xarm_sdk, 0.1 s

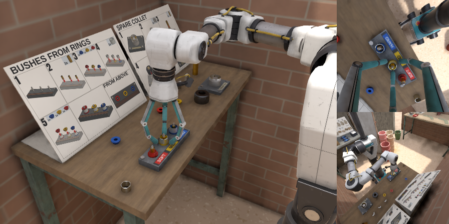R 435 66 40, 0 0 -100, -57 82 0, 39, tips 0 -26 200, 22 13 200, -22 13 199. Base. Camera 15 610 573, 50 -68 -54, -80 -60 0
arm.set_servo_cartesian([435.0, 66.5, 39.8, -180.0, 0.2, -145.5])
arm.set_gripper_position(190)
arm.move_thumb(0.0, -25.8, 199.6)
arm.move_index(22.5, 13.1, 200.0)
arm.move_middle(-22.4, 13.0, 199.4)
base.move(0.0, 0.0, 0.0)

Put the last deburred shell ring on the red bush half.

arm.set_servo_cartesian([434.8, 67.1, 53.8, -179.9, 0.2, -145.5])
arm.set_gripper_position(191)
arm.move_index(22.1, 12.5, 199.9)
arm.move_middle(-22.6, 13.0, 199.3)
base.move(-0.1, 0.1, 0.0)
